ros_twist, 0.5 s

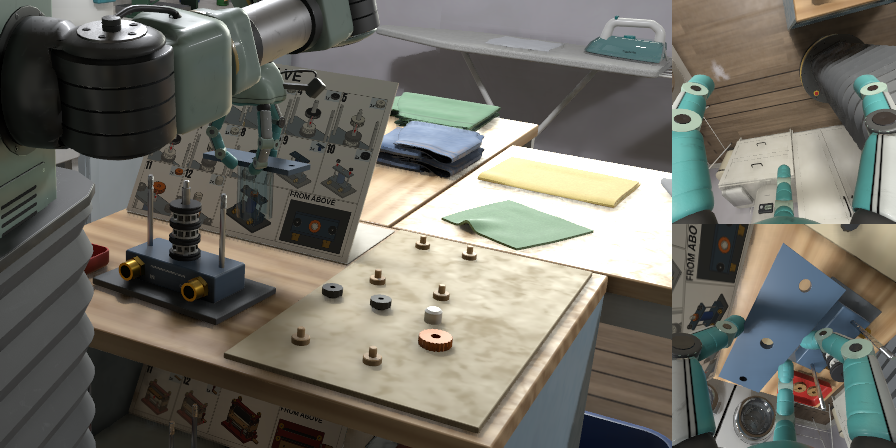R 623 -202 1028, 0 0 -100, -92 38 0, 51, tips 0 -51 147, 19 15 145, -21 15 144. L 360 276 1176, 0 0 -100, 0 -100 0, 142, tips 0 82 147, 71 -41 147, -71 -41 147. Base. Camera -762 -519 1429, 94 12 -33, 15 -99 7

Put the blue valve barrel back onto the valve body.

right_twist: {linear: {x: -0.004, y: 0.003, z: 0.119}, angular: {x: 0.00, y: 0.00, z: 0.00}}
right_gripper: {position: 0.037}
right_thumb: {thumb_x: 0.000, thumb_y: 0.000, thumb_z: 0.000}
right_index: {index_x: 0.004, index_y: -0.005, index_z: 0.001}
right_middle: {middle_x: -0.006, middle_y: 0.000, middle_z: 0.002}
left_twist: {linear: {x: 0.000, y: 0.000, z: 0.000}, angular: {x: 0.00, y: 0.00, z: 0.00}}
left_gripper: {position: 0.142}
left_thumb: {thumb_x: 0.000, thumb_y: 0.000, thumb_z: 0.000}
left_index: {index_x: 0.000, index_y: 0.000, index_z: 0.000}
left_middle: {middle_x: 0.000, middle_y: 0.000, middle_z: 0.000}
cmd_vel: {linear: {x: 0.000, y: 0.000}, angular: {z: 0.000}}
